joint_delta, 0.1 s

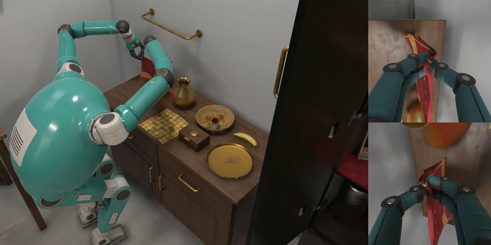R joints 138 16 -77 62 76 -85 -111, 612 170 166, 41 6 -91, -90 -13 -41, 0, tips 0 -7 145, 12 5 146, -12 4 146. L joints 92 103 -45 111 -94 76 45, 574 398 167, 40 6 -91, 90 13 41, 0, tips 0 5 146, 12 -6 147, -12 -6 147. Torso joints 218. Base. Camera -191 -1200 1213, 41 62 -67, 83 -56 -1

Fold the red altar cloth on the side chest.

R501497498489494505493500t500515492i500488495m500489495 L499496501494494493499500t500483491i500513494m500513494
